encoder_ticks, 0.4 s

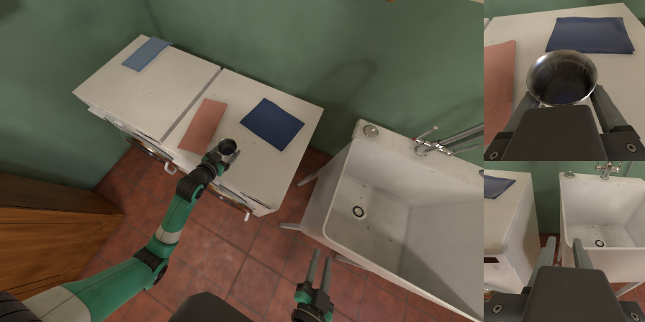R joints 6 -41 142 1 -35 -1, 283 -229 116, 91 -9 -41, -10 -99 0, 26. L joints 1 -1 112 1 -51 -2, 470 204 83, 87 0 -50, 0 -100 0, 62. Torso joints 308. Base. Camera 249 27 669, 32 18 -93, 48 -88 0
2120,1578,3664,2057,1651,2036,26,2061,2038,3325,2064,1464,2029,62,308,0,0,2048

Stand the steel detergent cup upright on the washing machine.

2105,1579,3663,2034,1651,2061,26,2064,2040,3328,2067,1459,2024,58,308,1,3,2048
